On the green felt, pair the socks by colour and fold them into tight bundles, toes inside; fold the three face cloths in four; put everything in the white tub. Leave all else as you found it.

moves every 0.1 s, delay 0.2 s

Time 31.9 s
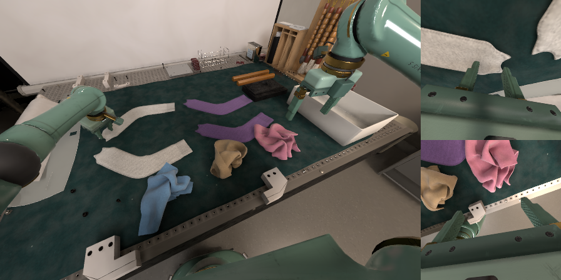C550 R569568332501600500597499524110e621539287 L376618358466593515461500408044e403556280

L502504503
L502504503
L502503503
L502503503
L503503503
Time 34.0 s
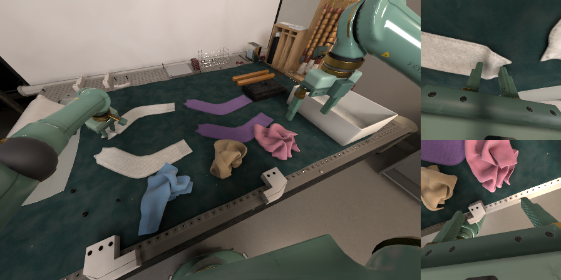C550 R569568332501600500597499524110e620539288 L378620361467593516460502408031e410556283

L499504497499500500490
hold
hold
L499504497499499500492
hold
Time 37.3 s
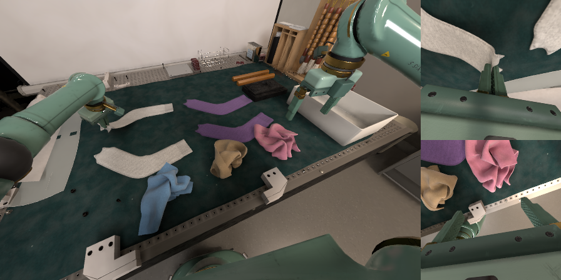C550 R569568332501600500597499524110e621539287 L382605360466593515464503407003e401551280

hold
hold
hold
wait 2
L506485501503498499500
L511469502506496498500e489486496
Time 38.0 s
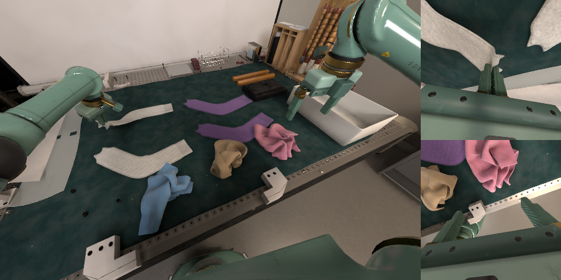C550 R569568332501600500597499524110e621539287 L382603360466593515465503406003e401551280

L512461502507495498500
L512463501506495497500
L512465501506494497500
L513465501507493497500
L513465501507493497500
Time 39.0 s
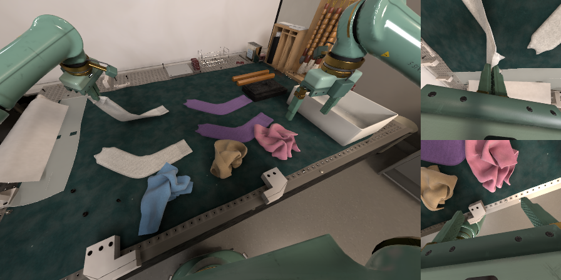C550 R569568332501600500597499524110e621539287 L394570361471591529486525404003e396537278

L514472499504491494500
L514474498504491494500
L514473498505490494500
L514472498505490493500
L515473498505489492500
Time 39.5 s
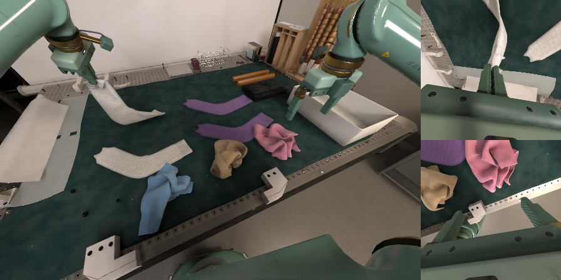C550 R569568332501600500597499524110e621539287 L401556361475591533503535406003e398529279

L516473498504489492500
L517474497504488492500
L517475497504488492500
L516476497505488492500
L516477497505487492500
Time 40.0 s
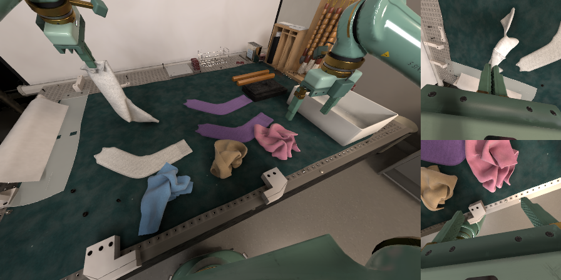C550 R569568332501600500597499524110e621539287 L409543360480591535525540412003e400523279

L516479496504487492500
L517480496503487491500
L517481496503487491500
L517483495503487492500
L516485495503487493500
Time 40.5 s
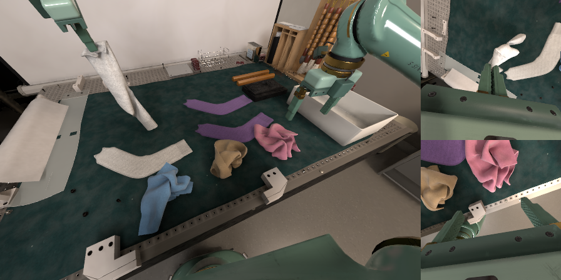C550 R569568332501600500597499524110e621539287 L418531359485591538553540425003e404514279

L516488494503487493500
L517490493502487492500
L517491492501487492500
L518492492501487492500
L519493492500486492500
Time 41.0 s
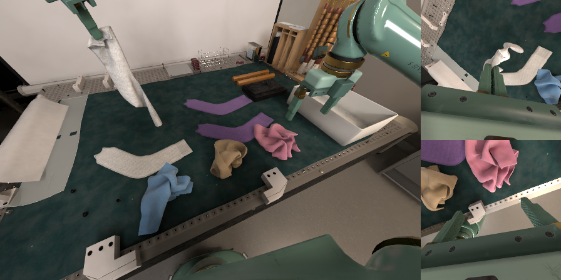C550 R569568332501600500597499524110e621539287 L427525356488591540574535442003e406509278

L519494492499485491500
L519494491498485491500
L519494490498485491500
L520494489497485492500
L519495489497486492500
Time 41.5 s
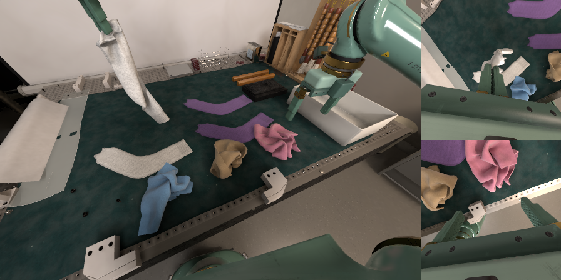C550 R569568332501600500597499524110e621539287 L437521352492593536591522464003e410504277

L517496490497486492500
L515497491497487493500
L515498491498488494500
L513498492498489495500
L512498493498490495500
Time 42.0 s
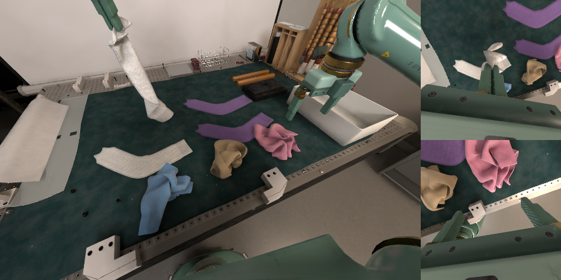C550 R569568332501600500597499524110e621539287 L446519347496595530599508487003e414499276

L510499495498490496500
L509499496499491497500
L508499496499492498500
L507499495499493498500
L507499496499493498500
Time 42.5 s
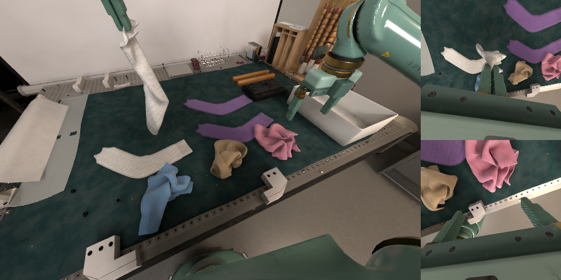C550 R569568332501600500597499524110e621539287 L452519345498596527600501505003e416496275

L506499497499494498500
L505499497499494498500
L504499497499495499500
hold
hold
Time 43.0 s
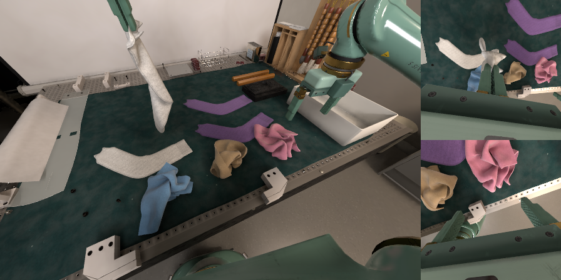C550 R569568332501600500597499524110e621539287 L455519343498597525599498516003e418495275

hold
hold
hold
hold
hold
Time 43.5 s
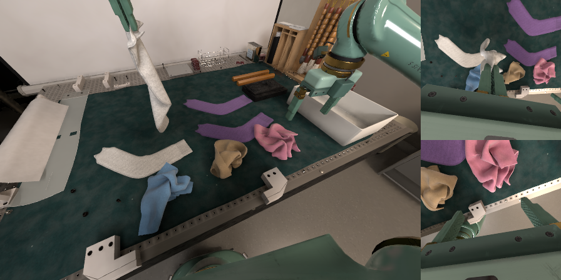C550 R569568332501600500597499524110e621539287 L456519343498597524598498518003e419494275

hold
hold
hold
hold
hold
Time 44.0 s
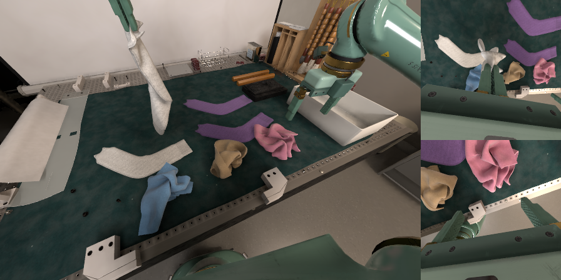C550 R569568332501600500597499524110e621539287 L456519343498597524598498518003e419494275

hold
hold
hold
hold
hold
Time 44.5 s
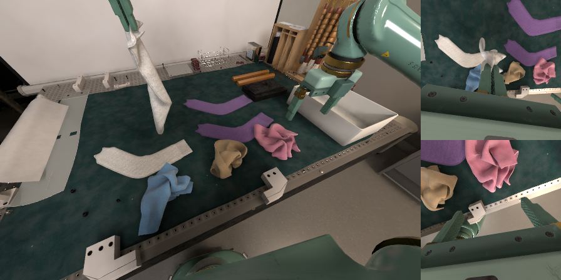C550 R569568332501600500597499524110e621539287 L456519343498597524598498518003e419494275

hold
hold
hold
hold
hold
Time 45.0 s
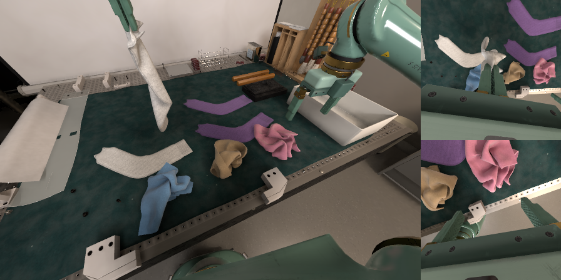C550 R569568332501600500597499524110e621539287 L456519343498597524598498518003e419494275

hold
hold
hold
hold
hold
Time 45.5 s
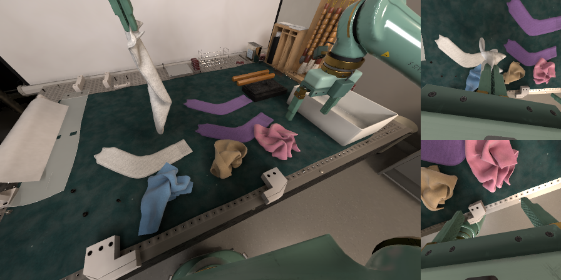C550 R569568332501600500597499524110e621539287 L456519343498597524598498518003e419494275

hold
hold
hold
hold
hold
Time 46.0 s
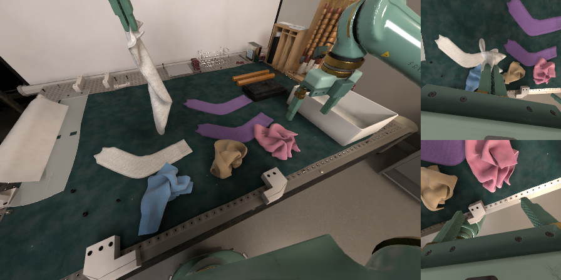C550 R569568332501600500597499524110e621539287 L456519343498597524598498518003e419494275

hold
hold
hold
hold
hold
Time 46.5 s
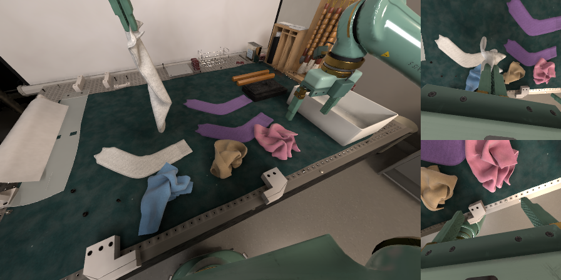C550 R569568332501600500597499524110e621539287 L456519343498597524598498518003e419494275

hold
hold
hold
hold
hold
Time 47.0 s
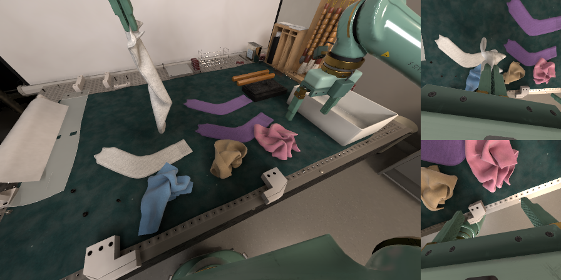C550 R569568332501600500597499524110e621539287 L456519343498597524598498518003e419494275

hold
hold
hold
hold
L510502498500504500500
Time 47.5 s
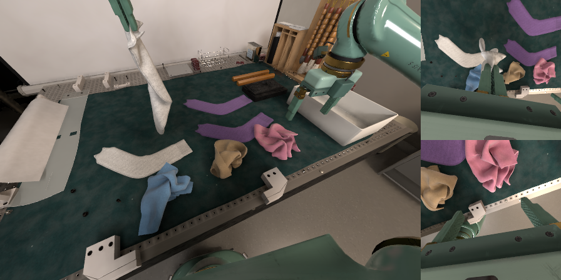C550 R569568332501600500597499524110e621539287 L456519343498597524598498518003e419494275

L519503496500508500500
L523504496500511501500
L522504497500511501500
L520505497500511500500
L519505497500510500500
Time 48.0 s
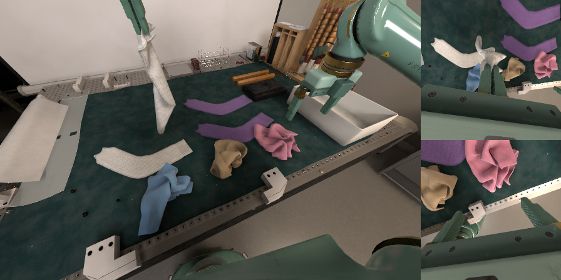C550 R569568332501600500597499524110e621539287 L464521342500597524600499504003e421495277

L518504497501510500500
L518505497501510501500
L516505497500510501500
L515506496500510501500
L513505496500510501500
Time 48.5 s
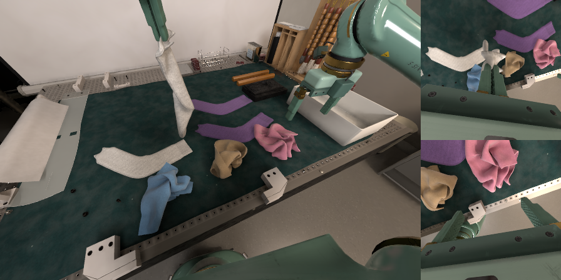C550 R569568332501600500597499524110e621539287 L473523341503597525599500487003e424497278

L511504496500510501500
L510504497500509501500
L510505498501509501500
L509505498501509501500
L508504498501509501500
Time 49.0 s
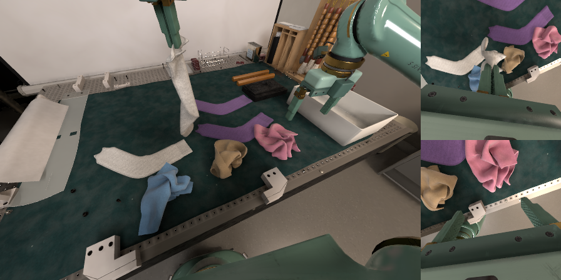C550 R569568332501600500597499524110e621539287 L479526339505597524595502469003e427500281

L507504498500508501500
L507504498500508501500
L506504498500508501500
L505504498501508501500
hold
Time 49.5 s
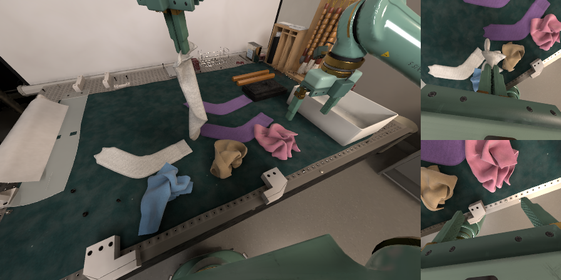C550 R569568332501600500597499524110e621539287 L483529339507597524589504455003e428502282

L501500499500502500500
hold
hold
hold
hold
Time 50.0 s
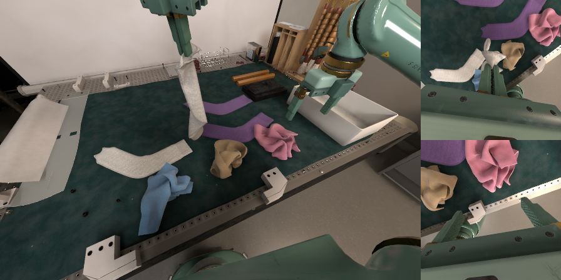C550 R569568332501600500597499524110e621539287 L484529338508597524587505451003e428503283

hold
hold
hold
hold
hold
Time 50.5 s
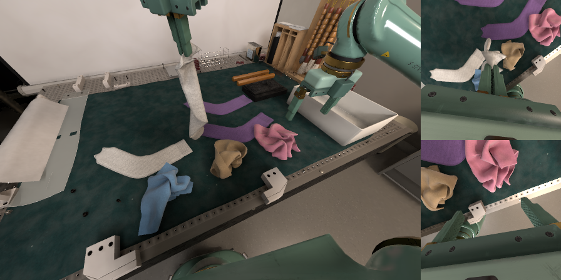C550 R569568332501600500597499524110e621539287 L484529338508597524587505451003e428503283

hold
hold
hold
hold
hold
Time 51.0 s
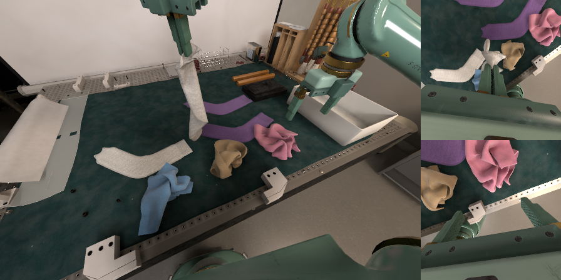C550 R569568332501600500597499524110e621539287 L484529338508597524587505451003e428503283

hold
hold
L494511502
L488523503499500501500
L484528503498500501500
L484525501497500501500
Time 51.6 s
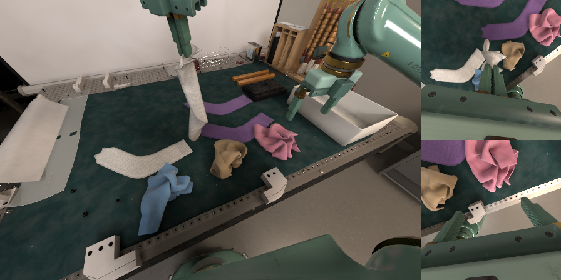C550 R569568332501600500597499524110e620539288 L482532339508597524587505451003e425506284

L485522497
L485519494498500501500
L483518493497499501500
L483517492497498501500
L483517491497498500500
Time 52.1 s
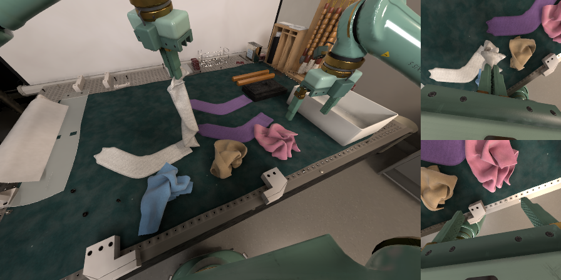C550 R569568332501600500597499524110e621539287 L474545338506598520587505451003e416513284

L482516491497498500500
L481516491497498501500
L481516491498498501500
L481517490498498501500
L482517490497498501500
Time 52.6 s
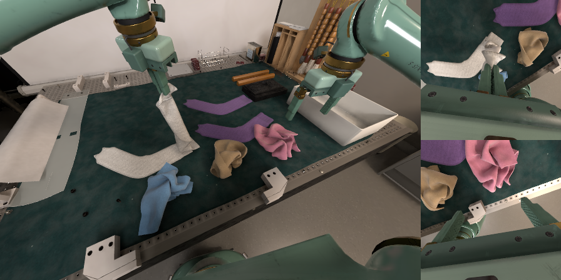C550 R569568332501600500597499524110e621539287 L465554334504599515589503455003e407517281

L482516490497498500500
L483514489498498500500
L483514489498498501500
L484514489497498501500
L490509493
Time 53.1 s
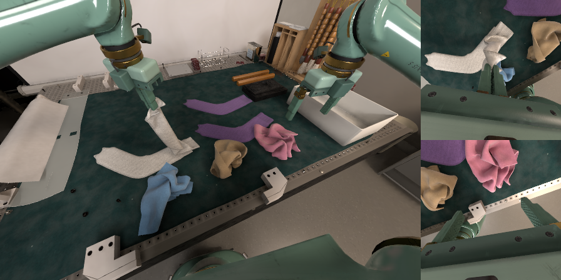C550 R569568332501600500597499524110e621539287 L456562329503599512591502458003e398522277

hold
hold
hold
hold
hold
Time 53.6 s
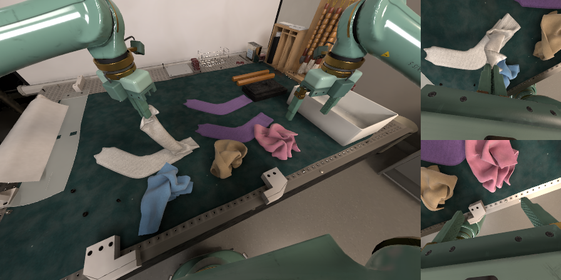C550 R569568332501600500597499524110e621539287 L452565327502600509591502459003e395523276

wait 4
L491504494500497500500
L482509488499493500500
L477512487498492500500
L477513488498493500500
L478514489498495500500
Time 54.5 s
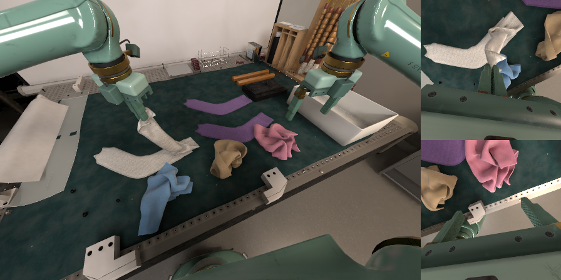C550 R569568332501600500597499524110e621539287 L448568324502600509594501465003e390524272

L479514489498496500500
L478514489498496501500
L478515489498497501500
L479515490497499501500
L479515491497500501500
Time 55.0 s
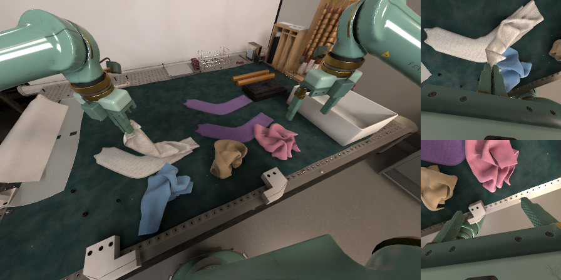C550 R569568332501600500597499524110e621539287 L436575318501600506596501473003e382528265

L477517492497500501500
L476517494498500501500e490515489
L478518496498500501500
L480518499
L481518502499500501500
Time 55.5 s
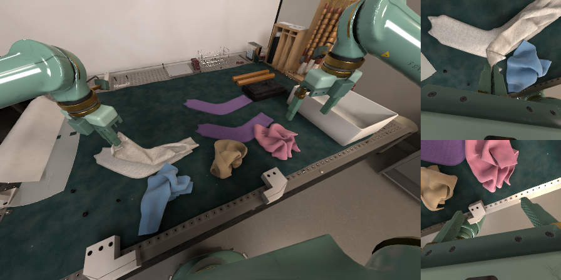C550 R569568332501600500597499524110e621539287 L424584314500600501596501473003e376535259

L482518504
L483518507500501500500
L483517509501502500500
L484517510501503500500
L486516511501503501500
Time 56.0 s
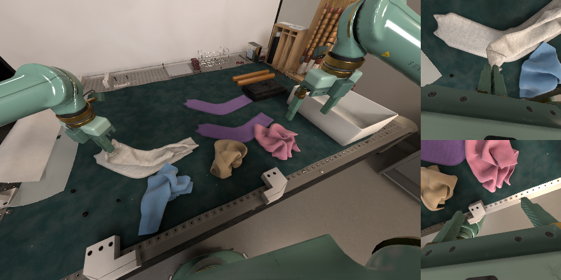C550 R569568332501600500597499524110e621539287 L415594317499600500596501472003e375541257

L492510507500502501500
L497504503
hold
L500499499
hold
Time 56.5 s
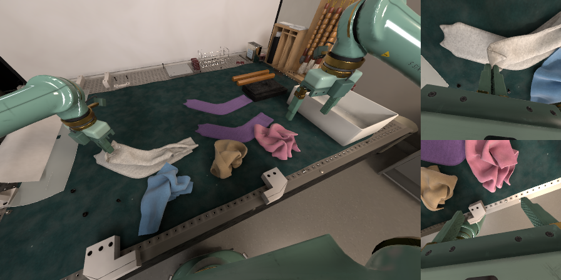C550 R569568332501600500597499524110e621539287 L410600320498600500595502469003e375544257

hold
hold
L501498500
hold
L500499499
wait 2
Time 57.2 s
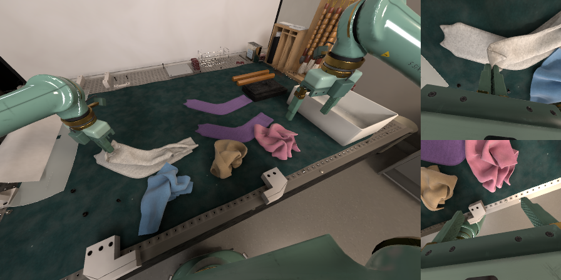C550 R569568332501600500597499524110e621539287 L410599320498600500595502469003e375543257

hold
L493506503500501500500
L486513505501503500500
L483516506501503500500
L483515506500503500500
L484514506500502500500
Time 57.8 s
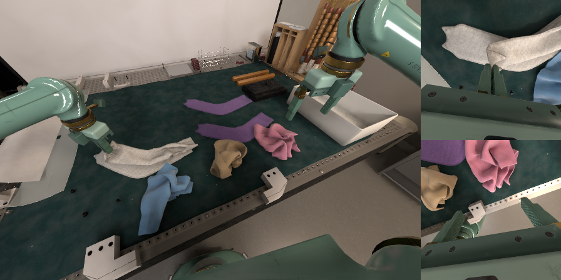C550 R569568332501600500597499524110e621539287 L406603321498600500594502466003e375546256

L485515506
L486515505
L487514505
L488514505
L488513506
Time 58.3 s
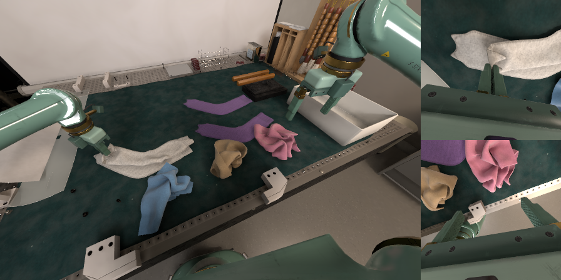C550 R569568332501600500597499524110e621539287 L398611325499600500593501464003e376550257

L489513506
L490512506
L495508503
hold
hold
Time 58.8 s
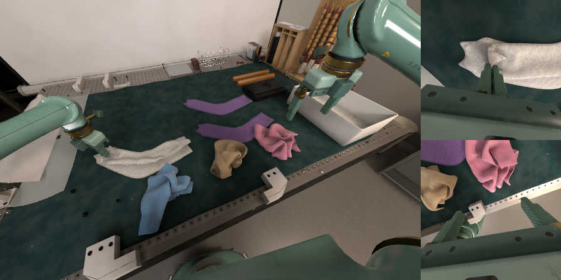C550 R569568332501600500597499524110e621539287 L393618328499600500593501464003e378554258

hold
R487500500500494500495
R475500500500487500491e488495515
R468500499500484500500e485492518 L499500500
R468499498500485500495e487492516
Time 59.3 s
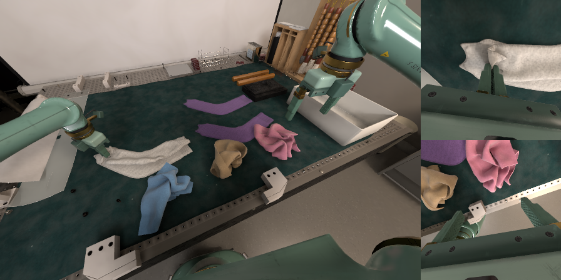C550 R567568332501600500596499527105e620539289 L393618328498600500593502464003e378554258

R469500498500485500500
R468500499500485500496
R468501500500484501500
R468501500500485501495
R468502500500485500500
